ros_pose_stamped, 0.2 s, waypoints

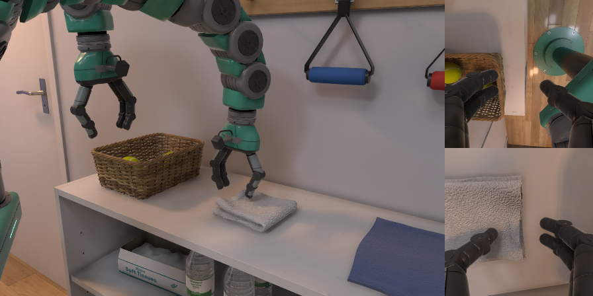R 617 4 909, -4 6 -100, -50 87 7, 53, tips 0 -36 145, 12 35 147, -12 35 147. L 360 71 1052, 8 4 -100, -87 -48 -9, 54, tips 0 36 145, 12 -34 147, -12 -35 146. Camera 317 -651 1200, 36 89 -27, 93 -37 1
right_pose: {position: {x: 0.6171, y: 0.0038, z: 0.9090}, orientation: {x: 0.257, y: -0.966, z: -0.035, w: 0.009}}
right_gripper: {position: 0.0535}
right_thumb: {thumb_x: 0.0000, thumb_y: -0.0358, thumb_z: 0.1453}
right_index: {index_x: 0.0115, index_y: 0.0347, index_z: 0.1466}
right_middle: {middle_x: -0.0115, middle_y: 0.0349, middle_z: 0.1465}
left_pose: {position: {x: 0.3604, y: 0.0706, z: 1.0517}, orientation: {x: -0.861, y: 0.506, z: -0.027, w: 0.039}}
left_gripper: {position: 0.0536}
left_thumb: {thumb_x: 0.0000, thumb_y: 0.0362, thumb_z: 0.1451}
left_index: {index_x: 0.0115, index_y: -0.0344, index_z: 0.1465}
left_middle: {middle_x: -0.0115, middle_y: -0.0346, middle_z: 0.1464}

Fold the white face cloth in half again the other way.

right_pose: {position: {x: 0.6026, y: 0.0168, z: 0.9200}, orientation: {x: 0.257, y: -0.964, z: -0.062, w: 0.016}}
right_gripper: {position: 0.0532}
right_thumb: {thumb_x: 0.0000, thumb_y: -0.0355, thumb_z: 0.1453}
right_index: {index_x: 0.0115, index_y: 0.0344, index_z: 0.1466}
right_middle: {middle_x: -0.0115, middle_y: 0.0346, middle_z: 0.1465}
left_pose: {position: {x: 0.3604, y: 0.0705, z: 1.0517}, orientation: {x: -0.861, y: 0.506, z: -0.027, w: 0.039}}
left_thumb: {thumb_x: 0.0000, thumb_y: 0.0366, thumb_z: 0.1451}
left_index: {index_x: 0.0115, index_y: -0.0344, index_z: 0.1466}
left_middle: {middle_x: -0.0115, middle_y: -0.0343, middle_z: 0.1464}
